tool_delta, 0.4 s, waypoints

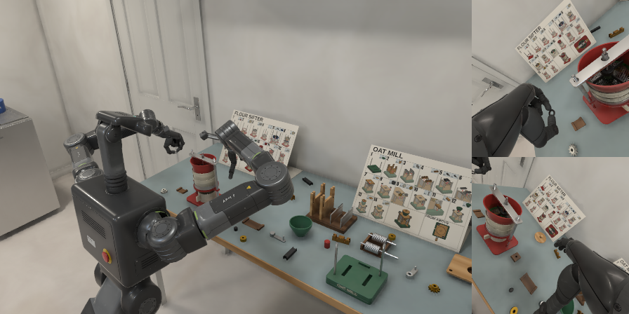R -38 719 1299, -2 100 -1, 34 1 94, 96, tips 13 -27 114, 21 122 114, 4 122 115, -13 123 111, -29 119 91. L -323 778 1587, 0 100 0, -69 0 -72, 3, tips 18 -33 107, 18 -58 107, 7 -45 64, -10 -42 58, -21 -41 52. Base. Camera 991, -3 46 89, 100 6 0

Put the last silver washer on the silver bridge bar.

R500500501t502499499i500500499m500500500r500500500l500500500 L532490445504501530498t500496497i500503498m500500500r500501500l501501501 B500500500
